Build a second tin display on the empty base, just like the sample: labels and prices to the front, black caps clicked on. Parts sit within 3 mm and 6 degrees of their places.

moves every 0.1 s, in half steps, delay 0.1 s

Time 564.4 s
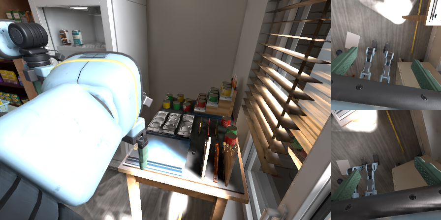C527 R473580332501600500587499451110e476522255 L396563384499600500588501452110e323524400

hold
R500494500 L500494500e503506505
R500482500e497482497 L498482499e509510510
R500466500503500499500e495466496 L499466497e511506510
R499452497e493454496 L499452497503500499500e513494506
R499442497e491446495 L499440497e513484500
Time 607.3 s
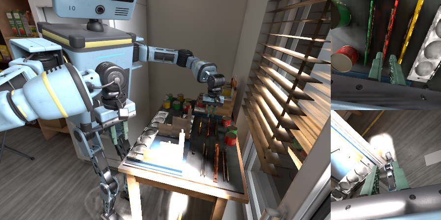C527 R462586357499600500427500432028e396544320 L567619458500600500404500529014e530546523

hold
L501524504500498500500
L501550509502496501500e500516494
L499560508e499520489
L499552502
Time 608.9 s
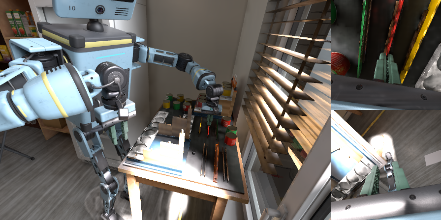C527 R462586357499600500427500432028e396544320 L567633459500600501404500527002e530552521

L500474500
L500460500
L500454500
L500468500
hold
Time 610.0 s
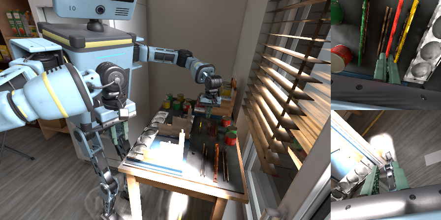C527 R462586357499600500427500432028e396544320 L560617458502600500404501527002e530544529

L403410499497502497500e491458539
L402410497497502497500
L395420486497502495500
L389434473497502495500
L386456456497504495500
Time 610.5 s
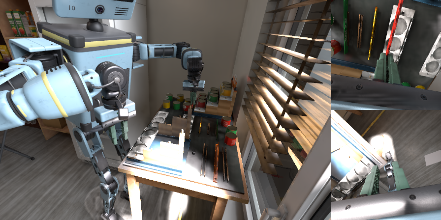C527 R462586357499600500427500432028e396544320 L533594456507600497405508529002e528534534

L385476440496504494500e516482427
L387500428496500494500e518490403
L393518424494498494500e513504384
L395536425494498494500e506518375
L398548428494496494500e493528369
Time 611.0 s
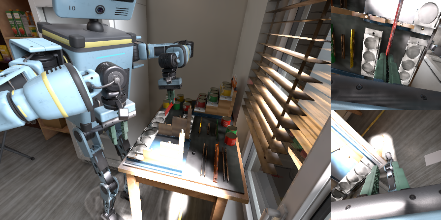C527 R462586357499600500427500432028e396544320 L504593439514599493406516529002e532534507

L401554431494496494500
L402562433494496494500
L405568438496498494500
L413568445495500496500
L431556460
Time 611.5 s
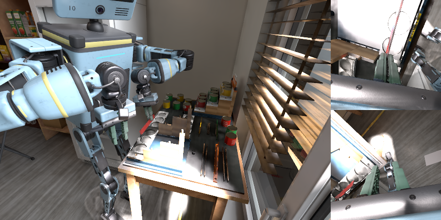C527 R462586357499600500427500432028e396544320 L477609421521597489406523525002e523546474

L452542473498500499500
L477522486
hold
L500500500
hold
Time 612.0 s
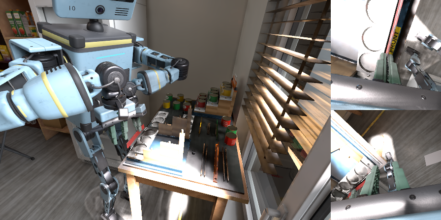C527 R462586357499600500427500432028e396544320 L469617416521597487406524525002e518551467

L502502501
L506506500501502498500
L513512500
L510516501
L505516504
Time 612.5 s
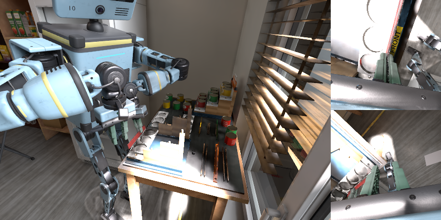C527 R462586357499600500427500432028e396544320 L470619416522597488407524526002e519552468

L500510506
L499508508
L499508510499500502500
L500506513500500506500
L503502509503502516500e515498526
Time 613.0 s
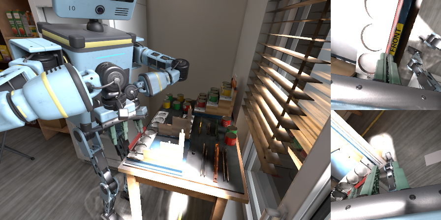C527 R462586357499600500427500432028e396544320 L470621418520597488406523526002e520553470

L504500506506502525500e518498535
L508504507510500527500
L509504505509500522500
L505506504508500513500
L500506500506500506500
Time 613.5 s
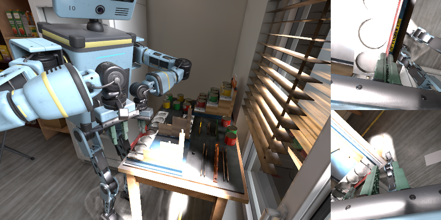C527 R462586357499600500427500432028e396544320 L472621420501600495404502528002e523554478

L501508498508500501500
L501508496507500498500
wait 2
L502502501
hold
L502502501502500501512
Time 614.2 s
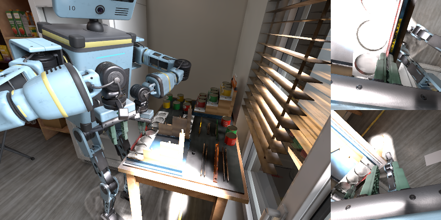C527 R462586357499600500427500432028e396544320 L472623419500600499404501528002e522554476

hold
hold
hold
L500496500
L500480500
